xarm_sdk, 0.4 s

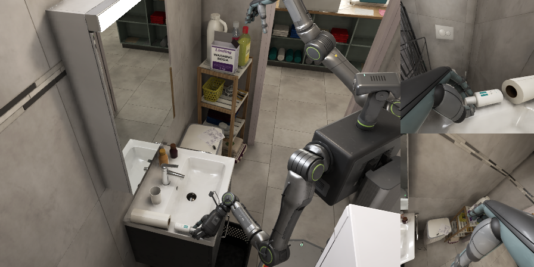R 708 50 946, 0 0 -100, 100 0 0, 114, tips 18 -13 147, 25 124 148, 5 125 149, -15 125 145, -33 123 122. L 337 618 117, 41 53 -74, 71 -70 -11, 21, tips 18 -36 148, 28 -76 150, 8 -74 149, -12 -48 78, -25 -46 71. Camera -412 1007 1532, 65 -37 -66, -50 -87 -1
right.set_servo_cartesian([707.8, 50.0, 946.5, -179.9, 0.1, 90.0])
right.set_gripper_position(850)
right.move_thumb(17.8, -12.6, 147.0)
right.move_index(25.1, 124.1, 148.4)
right.move_middle(4.7, 124.6, 149.1)
right.move_ring(-14.9, 125.1, 144.7)
right.move_little(-33.4, 122.9, 122.4)
left.set_servo_cartesian([337.2, 617.5, 117.4, -171.7, -41.5, 39.9])
left.set_gripper_position(155)
left.move_thumb(18.0, -35.9, 148.1)
left.move_index(28.1, -75.5, 149.5)
left.move_middle(7.7, -73.7, 149.4)
left.move_ring(-11.7, -47.8, 78.4)
left.move_little(-25.1, -46.3, 70.6)

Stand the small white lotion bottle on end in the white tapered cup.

right.set_servo_cartesian([707.9, 49.9, 946.4, -179.9, 0.1, 90.0])
left.set_servo_cartesian([338.9, 614.5, 146.5, -171.7, -41.5, 39.9])
left.set_gripper_position(8)
left.move_thumb(18.4, -44.3, 146.4)
left.move_index(27.7, -68.6, 148.8)
left.move_middle(7.3, -67.5, 148.2)
left.move_ring(-11.8, -48.0, 78.5)
left.move_little(-24.8, -46.2, 70.5)
